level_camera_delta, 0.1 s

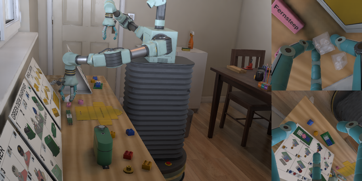R -194 272 2274, 1 100 -1, 53 -1 -85, 83, tips 0 -50 147, 43 24 147, -43 25 147. L -353 579 1654, 0 100 0, -100 0 5, 22, tips 0 36 147, 9 -6 146, -8 -7 147. Base. Camera 598, 2 29 96, 100 -7 0

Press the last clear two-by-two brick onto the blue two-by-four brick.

R500500500500500500501t500500500i500500500m500499500 L500500500500500500486t500499499i501500500m504504500 B500500500
